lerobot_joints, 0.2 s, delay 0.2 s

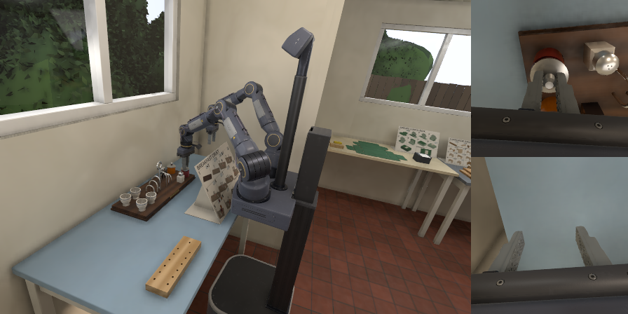R joints 6 38 -12 80 -14 58 -12, 535 -348 179, 0 0 -100, -8 100 0, 66. L joints -44 74 -37 65 22 58 10, 552 -50 98, 0 0 -100, 10 100 0, 16. Torso joints 594. Base. Camera -164 1097 721, 31 -88 -37, -92 -37 11
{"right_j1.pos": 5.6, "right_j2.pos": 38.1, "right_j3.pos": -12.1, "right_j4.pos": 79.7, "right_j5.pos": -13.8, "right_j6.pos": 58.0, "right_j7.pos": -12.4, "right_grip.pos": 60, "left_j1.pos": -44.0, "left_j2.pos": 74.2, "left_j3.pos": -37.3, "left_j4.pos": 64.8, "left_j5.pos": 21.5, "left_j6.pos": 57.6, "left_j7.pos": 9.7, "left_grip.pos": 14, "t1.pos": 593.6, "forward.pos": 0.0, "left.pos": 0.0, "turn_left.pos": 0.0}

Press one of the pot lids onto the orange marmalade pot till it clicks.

{"right_j1.pos": 5.6, "right_j2.pos": 38.1, "right_j3.pos": -12.1, "right_j4.pos": 79.7, "right_j5.pos": -13.8, "right_j6.pos": 58.0, "right_j7.pos": -12.4, "right_grip.pos": 60, "left_j1.pos": -43.7, "left_j2.pos": 74.6, "left_j3.pos": -37.1, "left_j4.pos": 64.8, "left_j5.pos": 21.6, "left_j6.pos": 57.1, "left_j7.pos": 9.6, "left_grip.pos": 0, "t1.pos": 593.6, "forward.pos": 0.0, "left.pos": 0.1, "turn_left.pos": 0.0}
